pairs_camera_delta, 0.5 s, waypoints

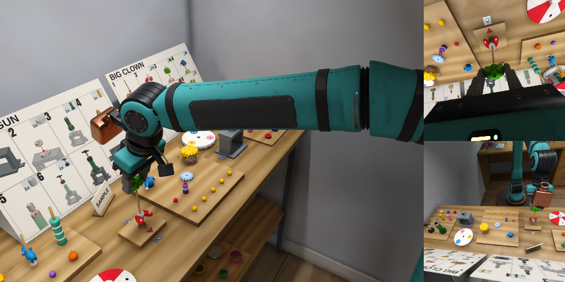R -179 95 780, -27 69 67, -55 46 -70, 42. Camera 645, -1 -84 -54

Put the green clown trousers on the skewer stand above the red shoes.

position x=+1 y=+33 z=+21 rotation rx=+0.0 ry=+0.2 rz=+0.1 grip=-6
